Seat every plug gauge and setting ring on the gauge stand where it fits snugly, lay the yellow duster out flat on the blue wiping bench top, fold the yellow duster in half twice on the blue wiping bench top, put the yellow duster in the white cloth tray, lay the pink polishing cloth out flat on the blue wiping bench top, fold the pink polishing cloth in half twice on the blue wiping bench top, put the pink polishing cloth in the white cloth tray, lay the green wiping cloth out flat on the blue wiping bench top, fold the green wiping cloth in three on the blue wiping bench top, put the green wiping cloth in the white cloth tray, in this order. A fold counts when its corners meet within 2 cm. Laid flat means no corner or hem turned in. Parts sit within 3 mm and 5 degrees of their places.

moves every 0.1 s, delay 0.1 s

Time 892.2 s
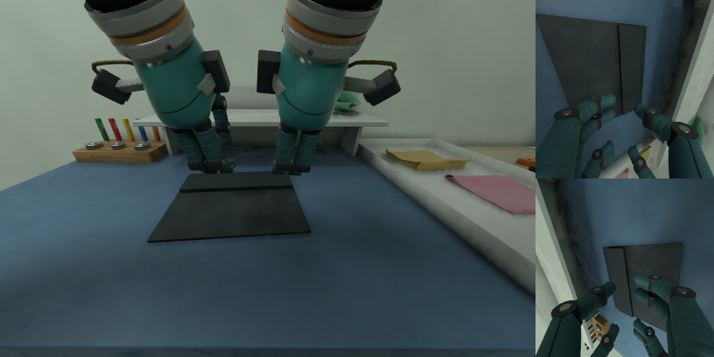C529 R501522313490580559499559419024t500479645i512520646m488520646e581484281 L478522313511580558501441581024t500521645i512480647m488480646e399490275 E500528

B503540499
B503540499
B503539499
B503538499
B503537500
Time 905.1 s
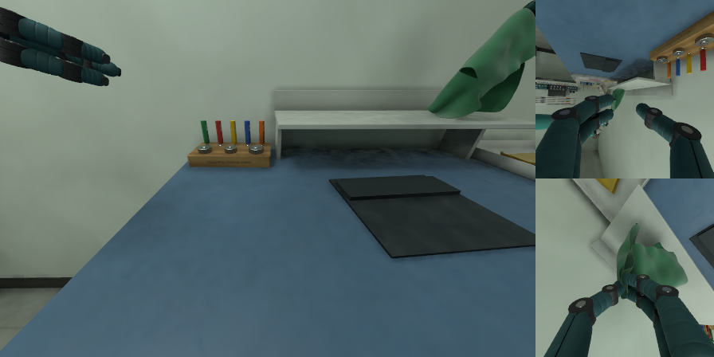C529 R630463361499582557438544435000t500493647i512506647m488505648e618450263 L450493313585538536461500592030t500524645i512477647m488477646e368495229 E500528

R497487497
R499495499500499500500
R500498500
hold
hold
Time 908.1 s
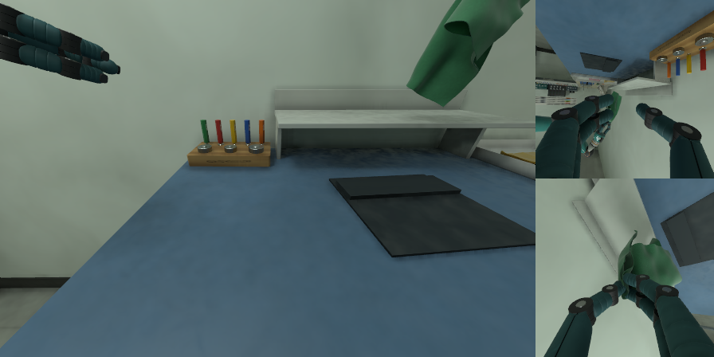C529 R594447346492584554460547421000t500493647i512506647m488505648e620445260 L450493313585538536461500592030t500524645i512477647m488477646e368495230 E500528

R464493488500494498500
R462495489499494499500
R460497490499494499500
R461500492499494498500
R462500493500494498500
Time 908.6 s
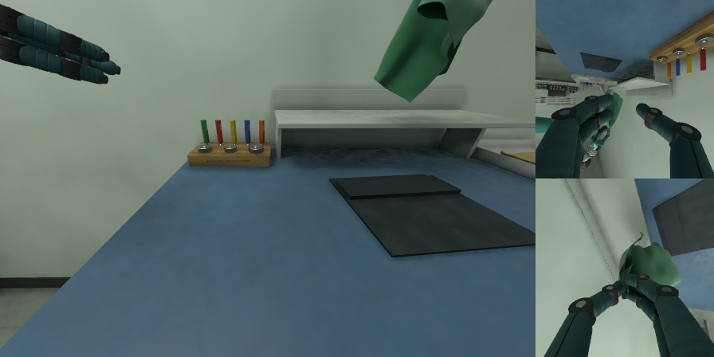C529 R572445340488584552472548417000t500493647i512506647m488505648e614443265 L450493313585538536461500592030t500524645i512477647m488477646e368495230 E500528

R462500492500495499500
R461499491499495499500e485494510
R460499491499494499500
R459500491500494499500
R459502491500494498500
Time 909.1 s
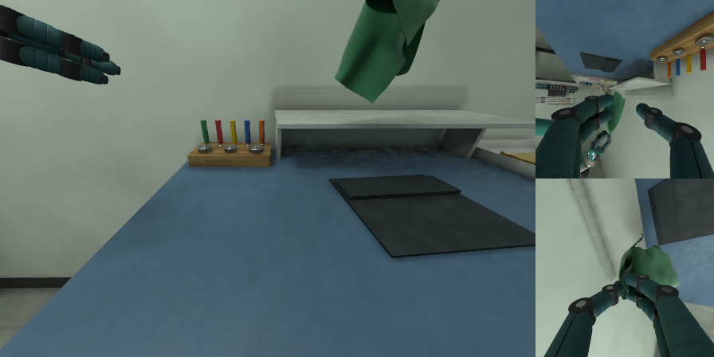C529 R551444335485585550482548414000t500493647i512506647m488505648e605441271 L450493313585538536461500592030t500524645i512477647m488477646e368495229 E500528

R460501491500494498500e480490510 L500500500
R460500491500495499500e481485506
R460499490499495499500
R460499491499494499500
R462500494500494499500
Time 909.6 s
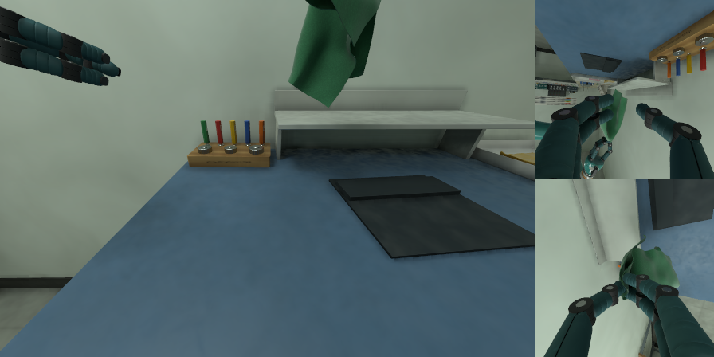C529 R531445330483586549491548413000t500493647i512506647m488505648e596437275 L450493313585538536461500592030t500524645i512477647m488477646e368495229 E500528

R465498494500495499500
R470497493500496499500
R479498494500497499500
R488499496500498499500
R494500499
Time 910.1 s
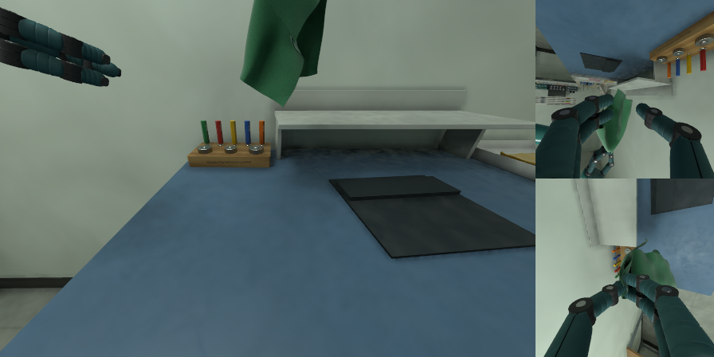C529 R514444327481586547500548412000t500493647i512506647m488505648e584434279 L450494313585538536461500592030t500524645i512477647m488477646e368495229 E500528

R498500500
hold
hold
hold
E500496
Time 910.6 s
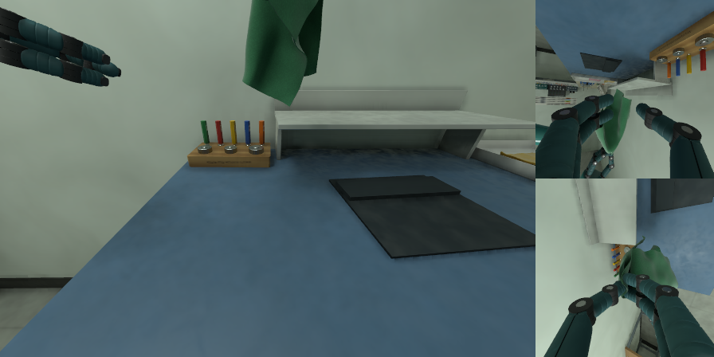C529 R512444327481586547501548412000t500493647i512506647m488505648e583434280 L450493313585538536461500592030t500524645i512477647m488477646e368495229 E500528

E500476
E500446
E500417
E500403
E500412
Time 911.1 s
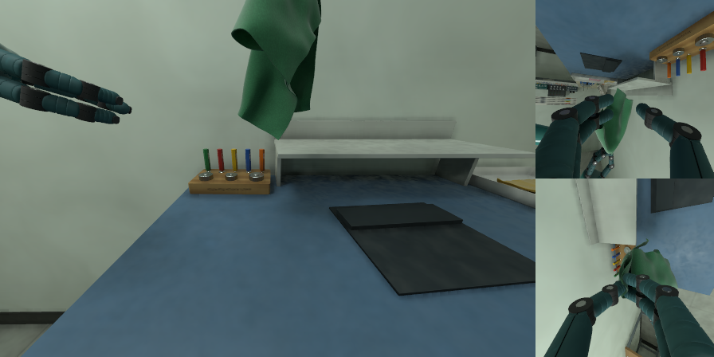C521 R509449326481586547501548412000t500493647i512506647m488505648e580439280 L447498312585538537460500592030t500524645i512477647m488477646e365500228 E500515

E500440
hold
hold
hold
hold
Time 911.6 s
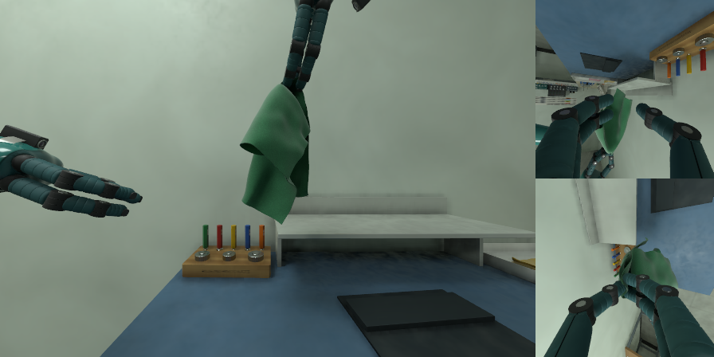C499 R510457326481586547501548412000t500493647i512506647m488505648e581446279 L448506312585538536461500592030t500524645i512477647m488477646e366508228 E500500

hold
hold
hold
hold
hold
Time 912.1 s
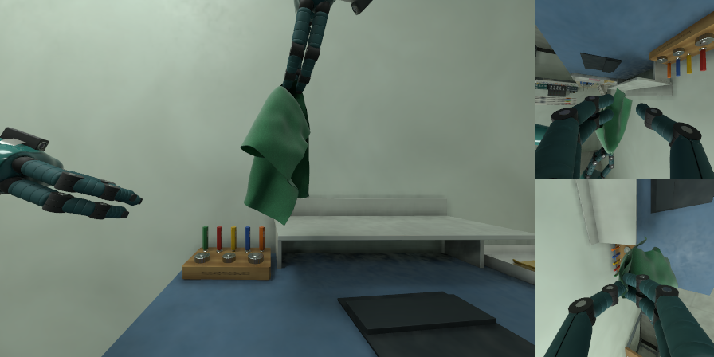C499 R510457326481586547501548412000t500493647i512506647m488505648e581446279 L448506312585538536461500592030t500524645i512477647m488477646e366508228 E500500

hold
hold
hold
hold
hold
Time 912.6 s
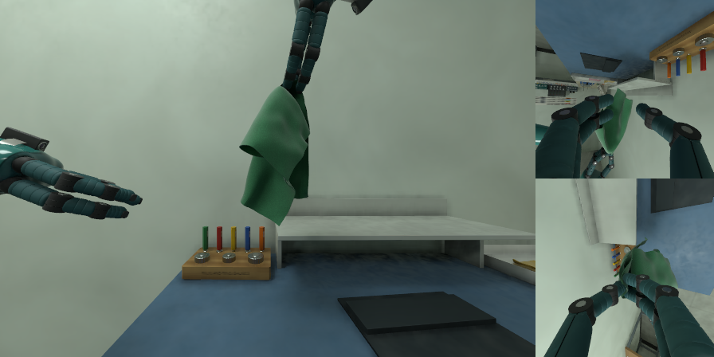C499 R510457326481586547501548412000t500493647i512506647m488505648e581446279 L448506312585538536461500592030t500524645i512477647m488477646e366508228 E500500

hold
hold
hold
R500499500499502501500
R499498500499505502500
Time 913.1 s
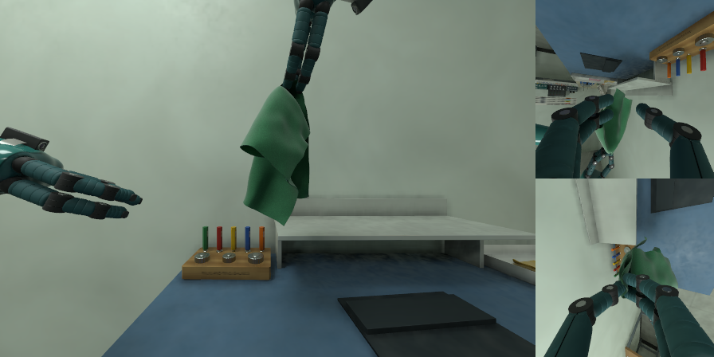C499 R510457326481586547501548412000t500493647i512506647m488505648e581446279 L448506312585538536461500592030t500524645i512477647m488477646e366508228 E500500

R498497500498509505500
R497497500497512506500
R497496500496514507500
R497496500496514507500e497494499
R497496500496514508500e499491496
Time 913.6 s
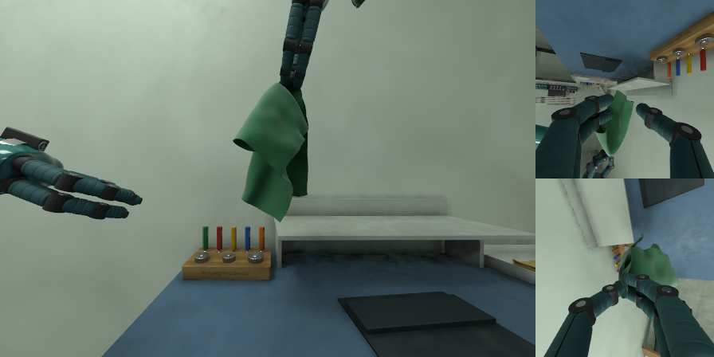C499 R509455326482587546481543412000t500493647i512506647m488505648e579445279 L448506312585538536461500592030t500524645i512477647m488477646e366508228 E500500

R498496501497514508500e500489495
R497494500497514508500
R497498501496514507500
R497495501496514507500
R497495501496515508500
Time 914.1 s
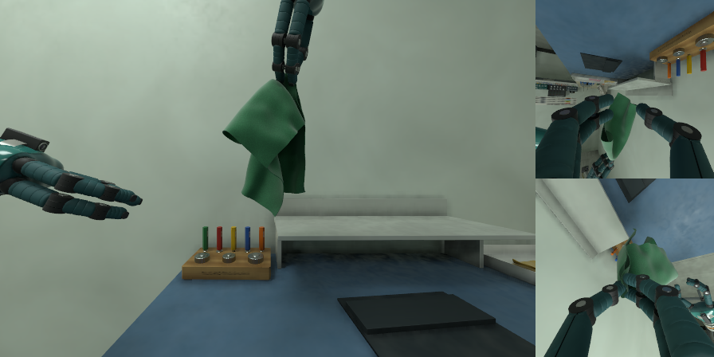C499 R508453326481588545453532418000t500493647i512506647m488505648e578442278 L448506312585539536461500592030t500524645i512477647m488477646e366508228 E500500

R497496500496515508500
R497496500496514507500
R497496501497514507500
R497496501497514507500
R497496501496514508500
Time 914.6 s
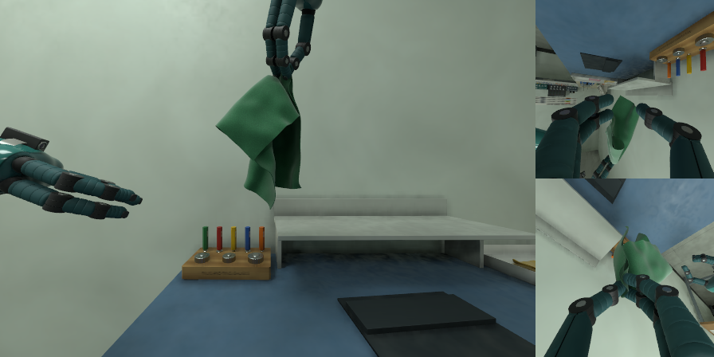C499 R506451326481588543429518432000t500494647i512506647m488505648e575440278 L448506312585538536461500592030t500524645i512477647m488477646e366508228 E500500

R497496501496514508500
R497496501496515507500e496495498
R497496501496515507500
R497495501496514507500
R497496501496514507500
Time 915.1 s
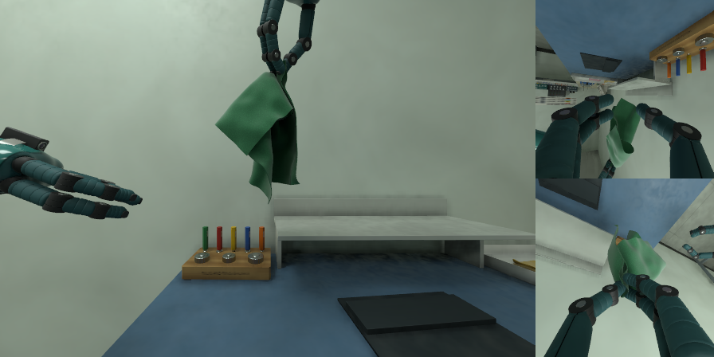C499 R504449327481589542412503453000t500494647i512506647m488505648e573438278 L448506312585538536461500592030t500524645i512477647m488477646e366508228 E500500

R497495500497515507500
R498496500497515506500
R498496500496515506500
R497496500496514507500
R497496500496514507500
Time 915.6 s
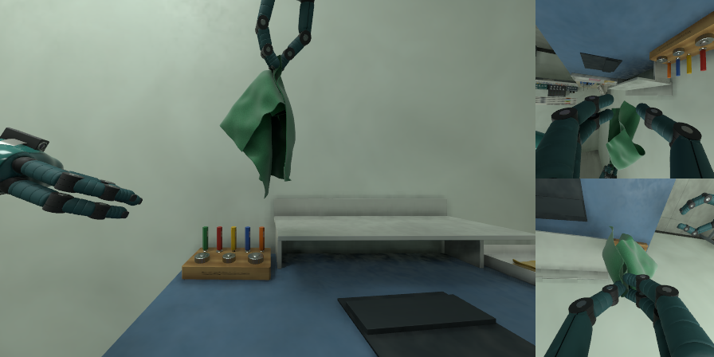C499 R503447327481589541403489479000t500494647i512506647m488505648e570437277 L448506312585538536461500592030t500524645i512477647m488477646e366508228 E500500

R497496500496515507500
R497495501496515507500t500518491
R497495501496514507500
R497496501496514506500
R497497500496515506500
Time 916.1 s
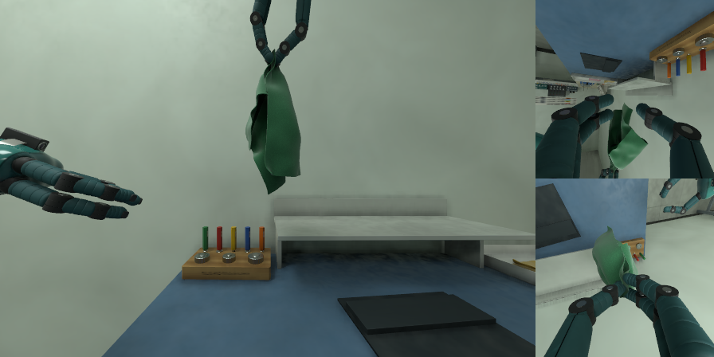C499 R501444327480590539403476507000t500494647i512506647m488505648e567436277 L448506312585538536461500592030t500524645i512477647m488477646e366508228 E500500

R497497500497515507500e497495498
R497496501497515507500
R498496501496514507500
R498498501496513506500
R498498501497510505500
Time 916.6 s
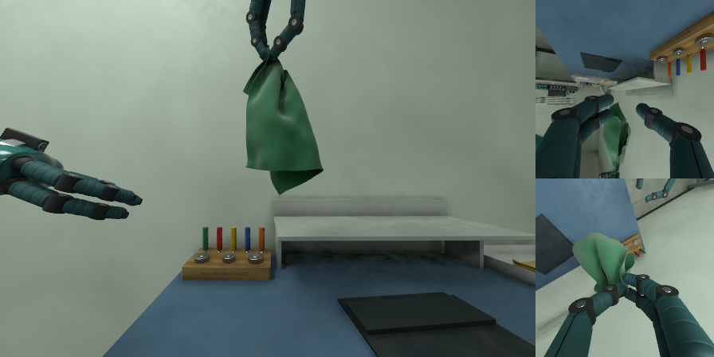C499 R500443327480590538413466535000t500494646i512506647m488505648e565434276 L448506312585538536461500592030t500524645i512477647m488477646e366508228 E500500

R498498500498507503500
hold
hold
hold
hold
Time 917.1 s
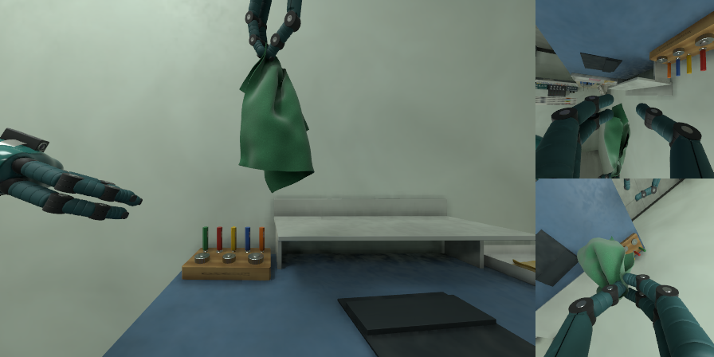C499 R499442327480590537419463545000t500494646i512506647m488505648e563434276 L448506312585538536461500592030t500524645i512477647m488477646e366508228 E500500

hold
hold
hold
hold
hold
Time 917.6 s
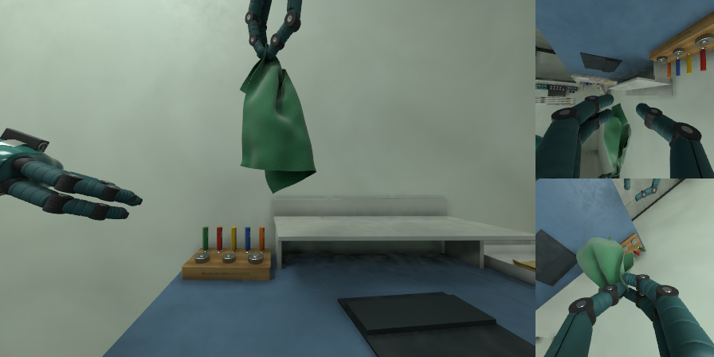C499 R499442327479590538419463545000t500494646i512506647m488505648e563434276 L448506312585538536461500592030t500524645i512477647m488477646e366508228 E500500

hold
hold
hold
hold
hold
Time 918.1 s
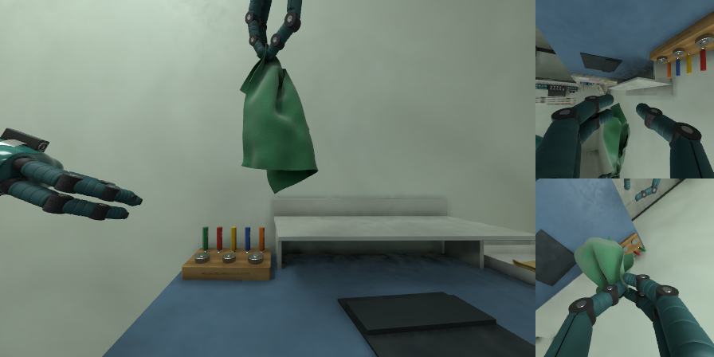C499 R499442327479590538419463545000t500494646i512506647m488505648e563434276 L448506312585538536461500592030t500524645i512477647m488477646e366508228 E500500

hold
hold
hold
hold
hold
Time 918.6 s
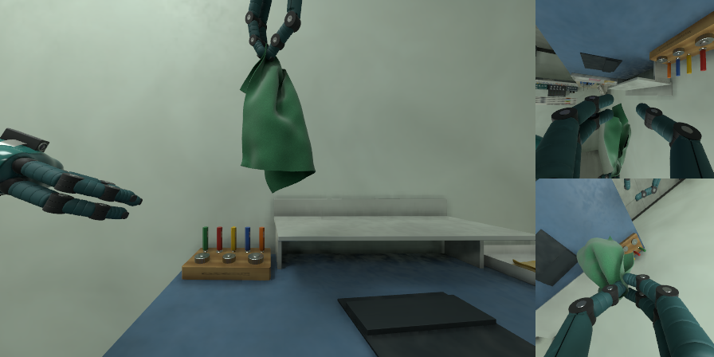C499 R499442327479590538419463545000t500494646i512506647m488505648e563434276 L448506312585538536461500592030t500524645i512477647m488477646e366508228 E500500

hold
hold
hold
R500499500 L501499500498499498500t500498500i500501500m500501500
R500499500501499500500 L502499501496498496500t500497499i500503499m500503499
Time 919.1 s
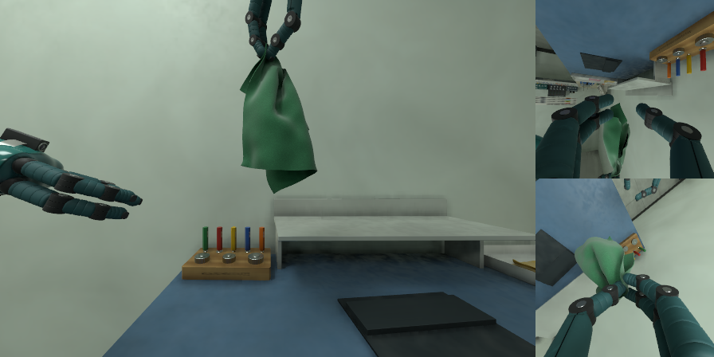C499 R499442327479590538419463545000t500494646i512506647m488505648e563434276 L448506312585538536461500592030t500524645i512477647m488477646e366508228 E500500

R500498500501498499500 L504498501493497493500t500498500i500503500m500503500
R500497500501497499500 L505497501489496490500t500498500i500502500m500502500
R500497500501496498500 L506496500487496489500t500494499i500505499m500505499
R500497501501496498500 L506495500487496488500t500500501i500501500m500501500
R500497500501496499500 L506496500487495488500t500496499i500504499m500504499
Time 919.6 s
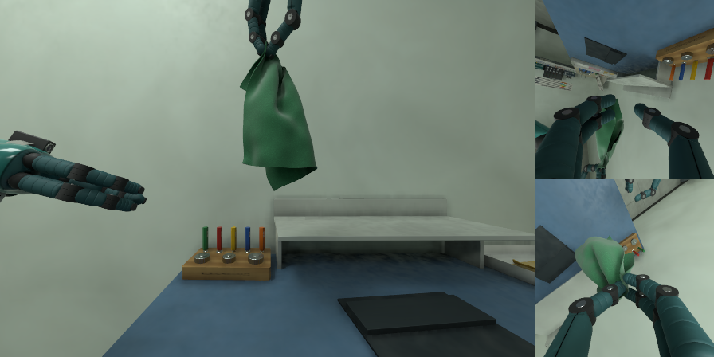C499 R499441327479590538416464541000t500494646i512506647m488505648e563433276 L450505312588532536457520588023t500520645i512480646m488480646e367510228 E500500

R500497500502496499500 L506497500487495488500t500502501i500499501m500498501
R501498500502496498500 L506497500487495489500t500496499i500502500m500502500
R501498500501497498500 L506496501487495489500t500501501i500499501m500499501
R500497500501497499500 L506496501487496488500
R499497500501496499500 L507497500487496488500
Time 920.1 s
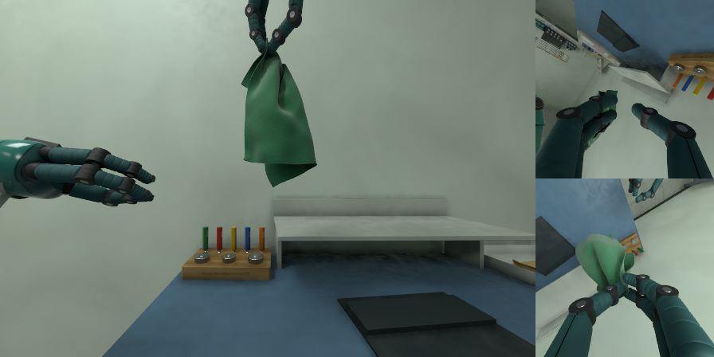C499 R499439328479590539413465534000t500494646i512506647m488505648e563432275 L454502313590521538457550575018t500518645i512482646m488482646e367512227 E500500

R500498500501496498500 L506497500487496488500i500499500e499501498
R500498499502496498500 L506497500487496488500t500501500
R500497499502496498500 L505497501487497488500
R500495499501496499500 L506495501487498488500
R500497500501496499500 L506496500487499488500
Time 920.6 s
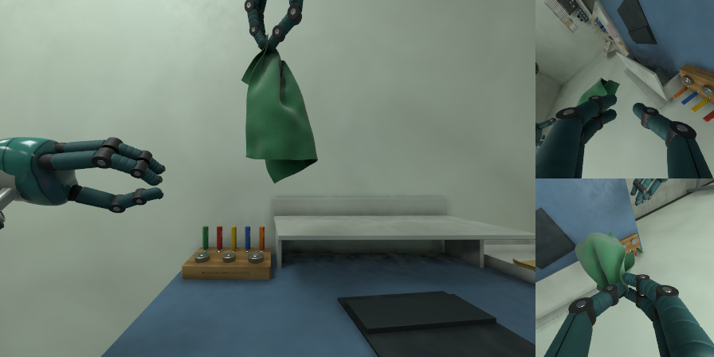C499 R499437327479589540409467526000t500494646i512506647m488505648e562431275 L457500313591509540468577555022t500520645i512481647m488481647e368514227 E500500

R500498500501496498500 L505497500487500488500
R500497501502496498500 L505498501487500488500
R499497500502496499500 L506497501486500488500
R500498500501496499500 L507497501486500488500
R500498500501496498500 L507497501487500488500e503505501
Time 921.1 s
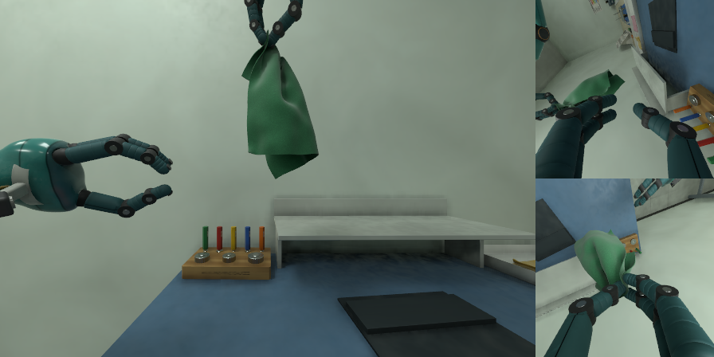C499 R499436327478589540407469518000t500494646i512506647m488505648e562431275 L460498313592499540487594533022t500520645i512481647m488481647e370518228 E500500

R500497500501497498500 L507498501487500487500
R500497500501497498500 L506497500487500487500
R501498500501496499500 L506498500487500488500
R501498500502496499500 L505497501487500488500
R501498500501497499500 L506497501487501488500
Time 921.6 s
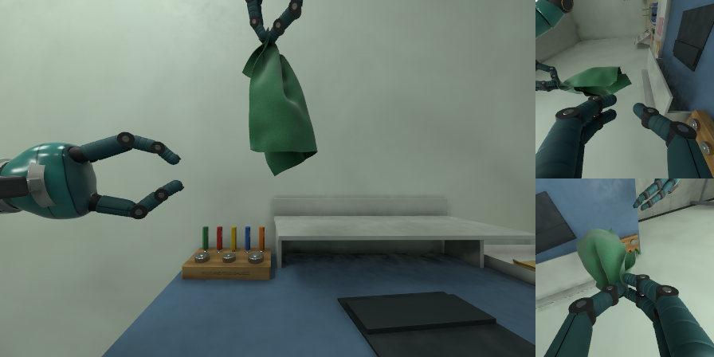C499 R499435327478589540405471512000t500494646i512506647m488505648e562430275 L464496314590488541508599511022t500520645i512481647m488481647e372521228 E500500

R500498499501497499500 L506498500487502488500e509514501
R499498499501497499500 L506498500487503488500
R500499500501498499500 L506498501487504488500e514519502
R500498500501498499500 L506497502488504488500
L506499502487504487500
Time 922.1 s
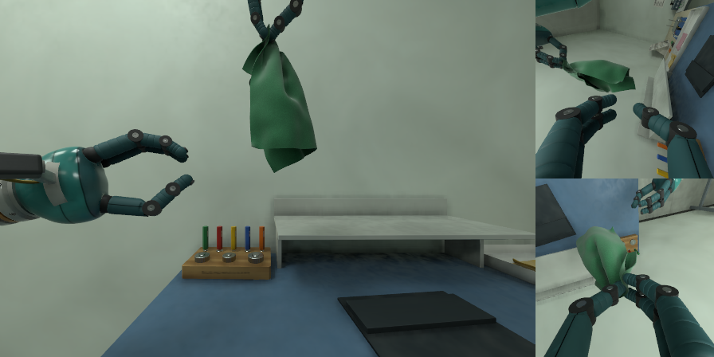C499 R499433327478588541404473505000t500494647i512506647m488505648e562430274 L467494314588477541532593484022t500520645i512481647m488481647e379530229 E500500

R500498500501498499500 L507499501487504487500e515516501
L507499500488504488500
R500498500500498499500 L506499500488504488500e515515500
R500499500500498499500 L506499500487505488500
R499499500501498499500 L506498500487505487500e514514500
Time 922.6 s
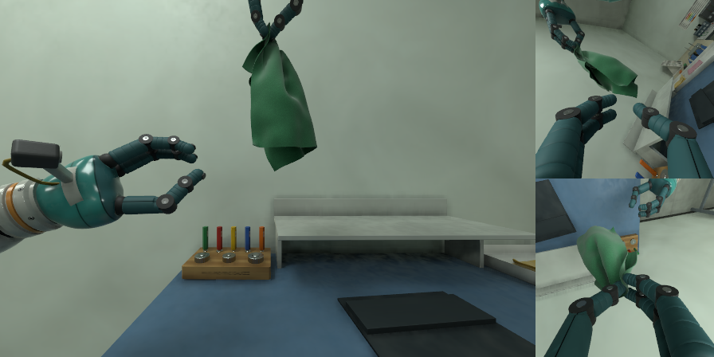C499 R499433327478588541403475502000t500494647i512506647m488505648e561430274 L470494314585468541548579463022t500520645i512481647m488481647e385536229 E500500

R499498499 L506497500488505488500e516515499
R500499499500499500500 L506498500488505488500
R501498499500499500500 L507498501488505488500
R501500500500499500500 L507500501488506487500e519514499
L506499500489507487500e522516498
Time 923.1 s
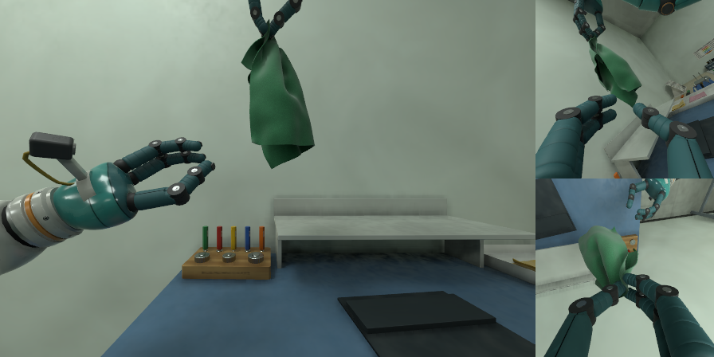C499 R499432327477588541403475500000t500494647i512506647m488505648e561429274 L474492315581458542559555441022t500520645i512481647m488481647e392543229 E500500

L506499500489507488500e522515498
L506498500489507488500
L505499501489507488500e518510499
L505499501490507489500
L504500500493505492500e517508498
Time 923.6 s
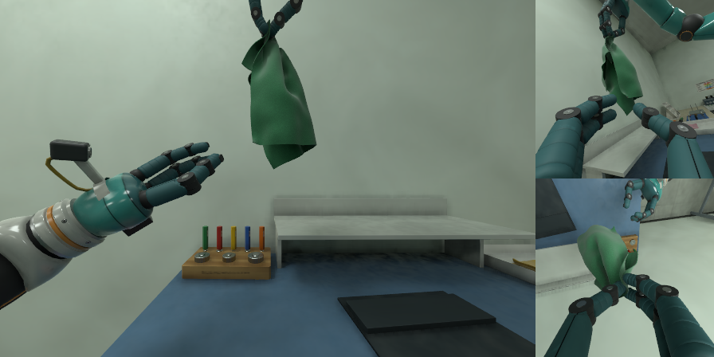C499 R499432327477588541403475499000t500494647i512506647m488505648e561429274 L477491315575448541560527425022t500520645i512481647m488481647e403550228 E500500

L503500500496503495500
L502500500498502497500
L501500500499501499500
hold
hold
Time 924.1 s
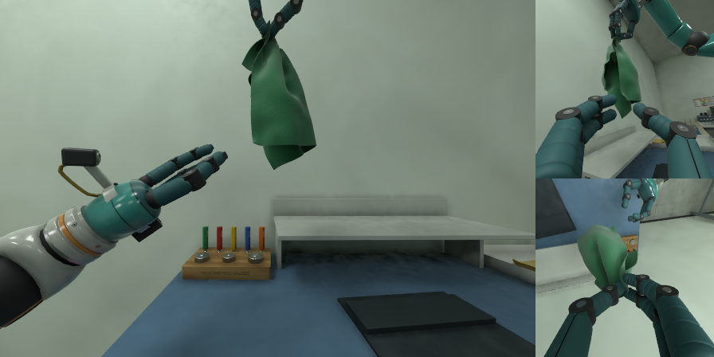C499 R499432327477588541403475499000t500494647i512506647m488505648e561429274 L478491315573445541557516419022t500520645i512481647m488481647e408553228 E500500

R500500500
hold
hold
hold
L502499502499501498500
L505498504498503496500
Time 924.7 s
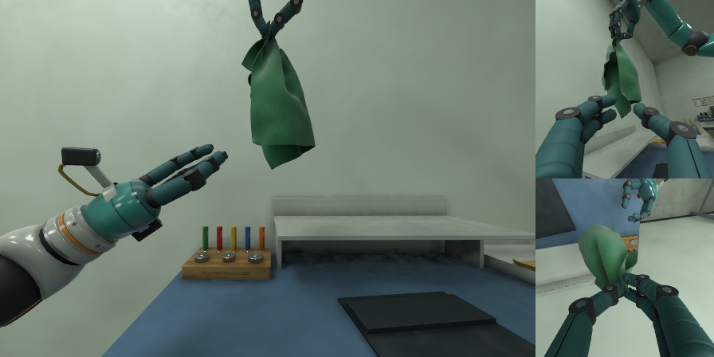C499 R499432327477588541403475499000t500494647i512506647m488505648e561429274 L478491315573445541557515419022t500520645i512481647m488481647e408553228 E500500

L509497506496506494500
L511497507495508493500e519504511
L513497508494509492500
L514497508494508491500
L513494507496506493500
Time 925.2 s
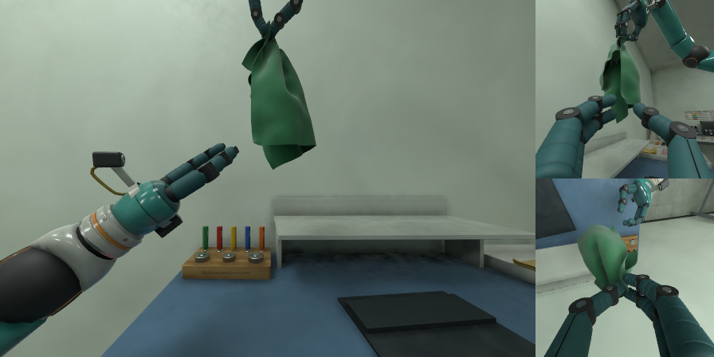C499 R499432327477588541403475499000t500494647i512506647m488505648e561429274 L483490318571440537549503413022t500520645i512481647m488481647e415554233 E500500

L512493506497505496500
L511492506498503498500
L510491506
L510491506
L509490506
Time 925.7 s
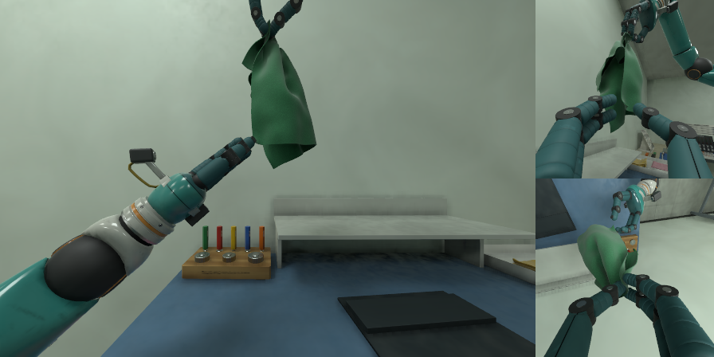C499 R499432327477588541403475499000t500494647i512506647m488505648e561429274 L489486322569436535542495409022t500520645i512481647m488481647e421553238 E500500

L509490505
L509490504
L509492504
L507495503
hold
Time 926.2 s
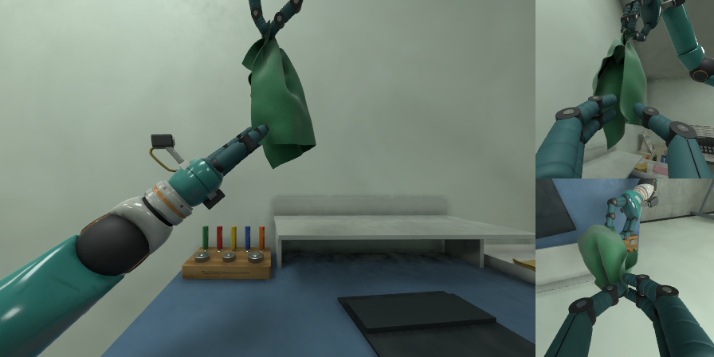C499 R499432327477588541403475499000t500494647i512506647m488505648e561429274 L494480324569436535542495409022t500520645i512481647m488481647e423550244 E500500

hold
L500500500
hold
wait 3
Lt500495500i500505500m500505500
hold
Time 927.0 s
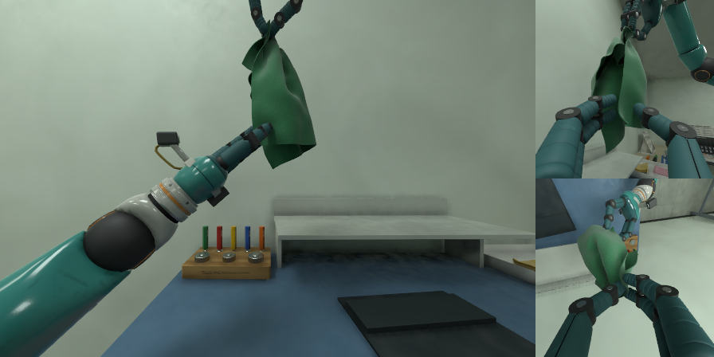C499 R499432327477588541403475499000t500494647i512506647m488505648e561429274 L495480325569436535542495409020t500519645i512482647m488482647e424550245 E500500

Lt500495500i500505500m500505500
Lt500495500i500505500m500505500
Lt500495500i500505500m500505500
Lt500495500i500505500m500505500
Lt500495500i500506500m500505500
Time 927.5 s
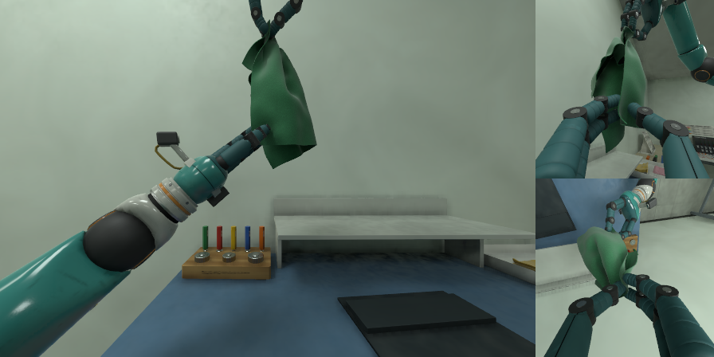C499 R499432327477588541403475499000t500494647i512506647m488505648e561429274 L495480325569436535542495409006t500512645i512489647m488489647e424550245 E500500

Lt500495500i500506500m500505500
Lt500495500i500506500m500506500
Lt500495500i500506500m500506500
Lt500494499i500507499m500506499
Lt500495498i500505498m500505498
Lt500488495i500510496m500510496
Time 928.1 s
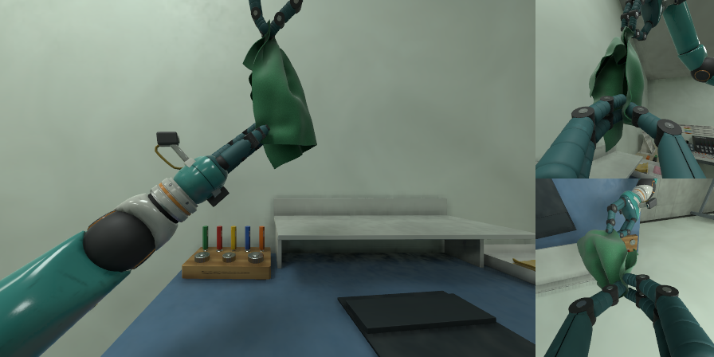C499 R499432327477588541403475499000t500494647i512506647m488505648e561429274 L495480325569436535542495409000t500508647i512494648m488494648e424550245 E500500

Lt500483491i500514493m500514493
Lt500481490i500515492m500516492
hold
Lm500515493
hold
Li500515493
R501500500501499499500 L499498500499500501500
R503500501501498499500 L498497500499500504500
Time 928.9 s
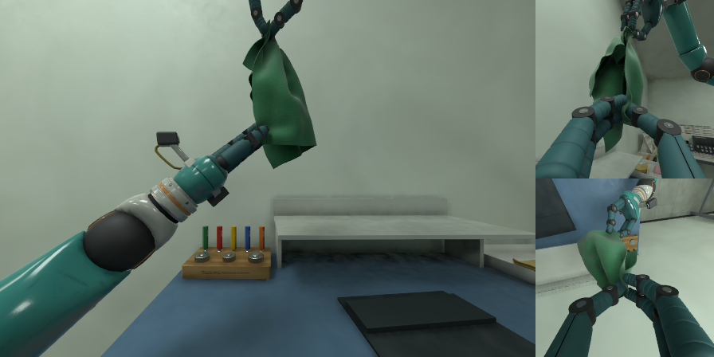C499 R499432327477588541403475499000t500494647i512506647m488505648e561429274 L495480325569436535542495409000t500507646i512495648m488495648e424550245 E500500

R507501501501496499500e509500499 L497495499498499509500
R510502501502495499500 L496494498497499513500
R512502501502494499500 L494492498496499516500
R512503501502493498500 L494492498495499517500
R513504501502493498500 L495491498496498516500
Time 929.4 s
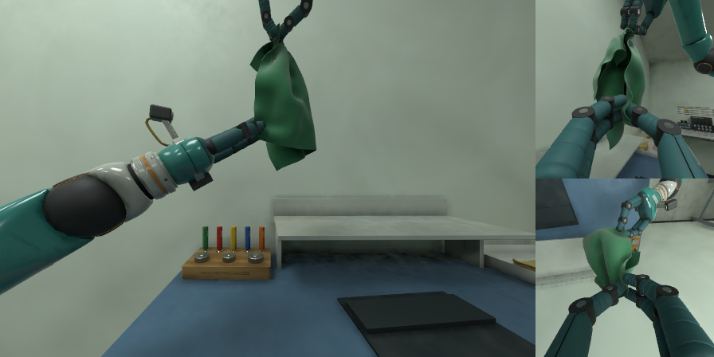C499 R504433328476587542403478490000t500494647i512505647m488505648e566430274 L493477324580454539544499410000t500507646i512495648m488495648e404539250 E500500

R513505501502493498500 L495491499496499516500
R514506502502494498500 L495491499496499517500
R514506501502494499500 L494492499496498517500
R515508501502493499500 L494493498495498516500
R515511502502493498500 L495491498495499516500
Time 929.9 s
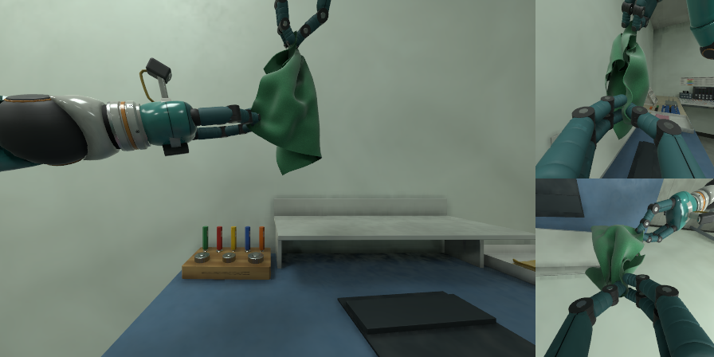C499 R512437328473586543405482475000t500494647i512505647m488505648e577435275 L490473323588486545546506411000t500506646i512495648m488495648e377492256 E500500

R514511502502494498500 L495491498496499517500
R512511502502494498500 L494492499496499516500
R510511501502494499500 L494491499496498516500
R509512500502494499500 L495492499496499516500e507440488
R509513500502493498500 L495491499496499516500
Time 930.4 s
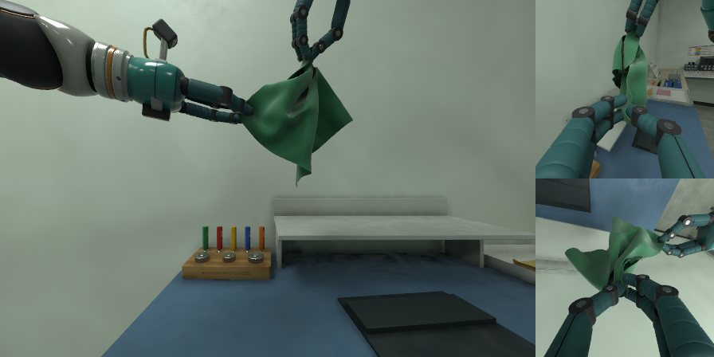C499 R517442329471585543407485465000t500494647i512505647m488505648e583440275 L488470323588512547546513412000t500506646i512495648m488495648e375461253 E500500

R508514500502493498500 L495492499495498516500
R506515500502494498500 L495491500495498516500
R506515500502494499500 L495491500496498517500e513466491
R504516500502493499500e513509498 L495491499496498517500
R503515499502493498500 L496492499496498517500
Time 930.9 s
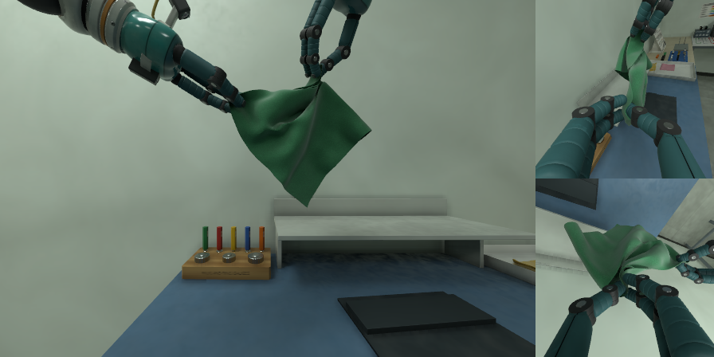C499 R521450329468585542412490454000t500494647i512505647m488505648e590446275 L485466322578540547544519412000t500506646i512495648m488495648e381437247 E500500

R502512498503493498500 L496490499496499517500
R501512499502494499500 L496492499495499517500
R500512500502494499500 L496493499495498517500e519479500
R498511499502493498500 L497493499496498516500
R498511498502493498500 L497493499496499516500
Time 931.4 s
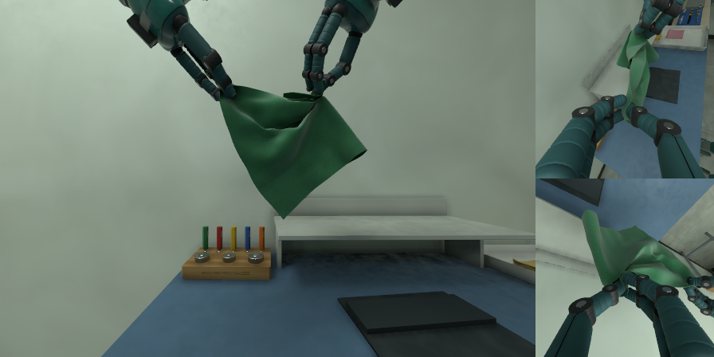C499 R521457329465584542418495443000t500494647i512505647m488505648e595450274 L482462322560566545540524411000t500506646i512495648m488495648e390426246 E500500

R497510498502494498500 L497492499496499516500
R498509499502495499500 L498493498496499514500
R499506499502496499500 L498495498497499510500
R500503500 L498497499499499506500e509492498
R500502500500499500500
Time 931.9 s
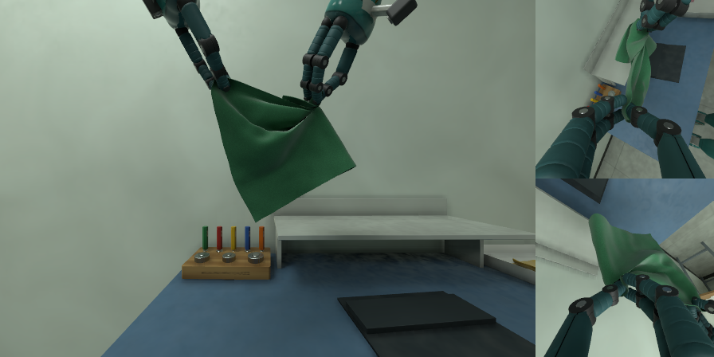C499 R520461328463583542424499435000t500494646i512505647m488505648e597454275 L480459321542581541535527410000t500506646i512495648m488495648e399418247 E500500

hold
hold
hold
R500500500
hold
